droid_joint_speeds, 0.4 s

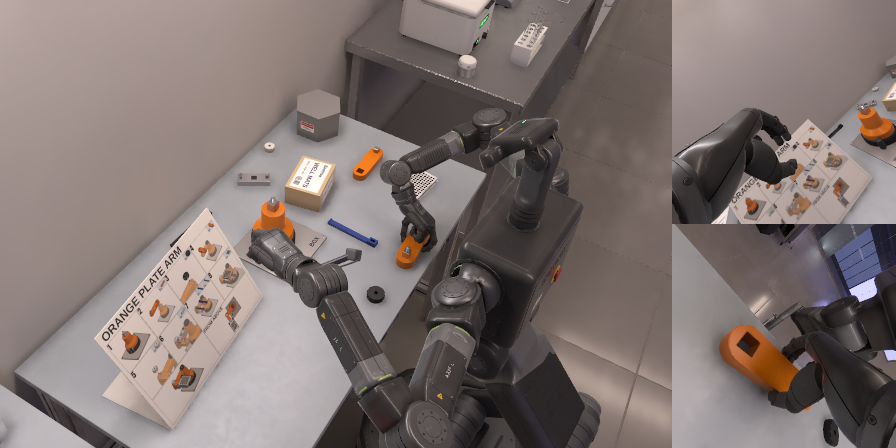R joints 76 44 -94 106 111 -91 -134, 298 -159 21, -4 26 -97, -99 -15 0, 48, tips 15 14 124, 24 76 125, 7 77 125, -9 40 59, -21 39 54. L joints 71 109 -45 128 95 -36 16, 400 370 372, 51 -14 -85, -82 22 -53, 30, tips 15 -24 124, 24 -69 126, 6 -69 125, -10 -40 66, -22 -40 59. Torso joints 277. Base. Camera -180 1054 1423, 36 -59 -73, -81 -58 7

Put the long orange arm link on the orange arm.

[0.09, 0.03, 0.08, 0.08, 0.11, -0.09, 0.09, 0.65, 0.000, 0.000, 0.000, 0.000, 0.000, 0.000, 0.000, 0.000, 0.000, -0.002, 0.002, -0.001, -0.001, 0.002, -0.002, 0.00, 0.00, 0.00, 0.00, 0.00, 0.00, 0.00, 0.69, 0.000, 0.000, 0.000, 0.000, 0.000, 0.000, 0.000, 0.000, 0.000, 0.000, 0.000, 0.000, 0.000, 0.000, 0.000, 0.000, 0.000, 0.000, 0.000]
